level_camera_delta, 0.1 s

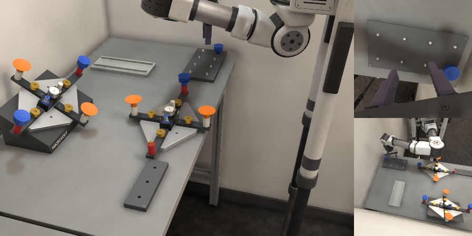R 105 595 1405, 0 100 -1, -9 1 100, 52. Base. Camera 1573, 0 56 83, 100 1 0

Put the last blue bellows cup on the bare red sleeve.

R529504543500500500500 B500500500
